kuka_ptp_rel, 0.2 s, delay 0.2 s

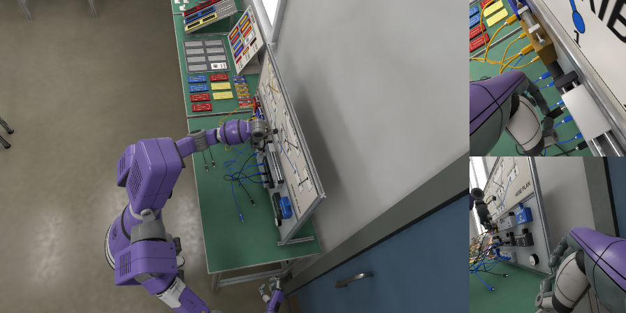R joints 59 46 -80 37 1 76 102, 475 -264 120, -10 86 -50, 80 37 47, 12, tips 18 28 106, 18 66 108, 6 43 74, -10 40 66. L joints 70 37 -31 71 42 -110 102, 559 327 250, 12 -49 -86, -1 -87 49, 1, tips 19 -35 106, 20 -56 108, 6 -45 62, -10 -43 56. Torso joints 525. Base. Camera 167 -446 1576, 17 50 -85, 98 -19 8

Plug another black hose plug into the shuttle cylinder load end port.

R: PTP_REL {A1 0.04, A2 -0.13, A3 -0.02, A4 -0.23, A5 -0.02, A6 0.10, A7 0.03}
R: GRIP(12.0)
L: PTP_REL {A1 0.28, A2 -0.28, A3 0.08, A4 -0.75, A5 -0.11, A6 0.63, A7 -0.22}
L: GRIP(0.0)
L: SET_thumb({thumb_x 0.1, thumb_y -2.5, thumb_z -1.5})
L: SET_index({index_x 0.2, index_y 2.0, index_z -1.4})
